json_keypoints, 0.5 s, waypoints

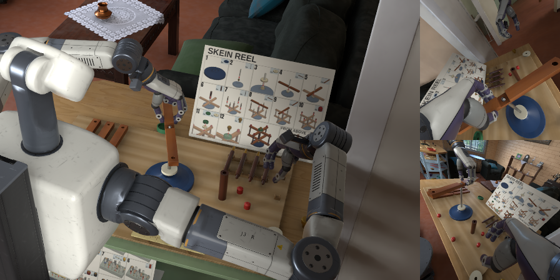R 454 -378 931, -21 27 -94, 79 61 0, 36, tips 15 21 124, 24 72 125, 7 72 125, -10 40 66, -21 39 59. L 520 -46 939, -2 -3 -100, -50 86 -2, 20, tips 15 -29 124, 23 -65 125, 7 -65 125, -10 -43 56, -22 -42 51. Base. Camera -631 -614 1928, 72 28 -64, 40 -92 6
{"right": {"points": [479.6, -411.2, 1043.8, 432.1, -395.6, 931.2, 476.6, -361.0, 931.3], "thumb": [14.9, 20.9, 124.3], "index": [23.8, 72.4, 125.2], "middle": [6.7, 72.0, 125.0], "ring": [-10.2, 40.4, 66.1], "little": [-21.3, 38.6, 59.1]}, "left": {"points": [521.8, -42.1, 1059.4, 509.5, -28.6, 939.1, 529.7, -63.2, 939.9], "thumb": [15.4, -29.4, 123.8], "index": [23.1, -64.5, 125.1], "middle": [7.0, -64.6, 124.6], "ring": [-10.1, -42.9, 56.0], "little": [-22.0, -41.9, 51.0]}, "base": [0.0, 0.0, 0.000]}

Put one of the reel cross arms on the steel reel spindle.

{"right": {"points": [479.6, -411.2, 1043.8, 431.8, -395.7, 931.2, 476.8, -360.8, 931.3], "thumb": [14.8, 20.6, 124.4], "index": [23.8, 72.4, 125.1], "middle": [6.7, 72.0, 125.1], "ring": [-10.2, 40.4, 66.3], "little": [-20.9, 38.8, 58.7]}, "left": {"points": [521.9, -41.6, 1048.2, 513.0, -34.0, 928.1, 526.3, -56.8, 928.5], "thumb": [18.9, -57.5, 112.7], "index": [21.4, -50.1, 120.3], "middle": [5.6, -51.2, 118.9], "ring": [-10.2, -43.2, 55.9], "little": [-21.5, -41.5, 51.2]}, "base": [-0.1, 0.4, 0.000]}
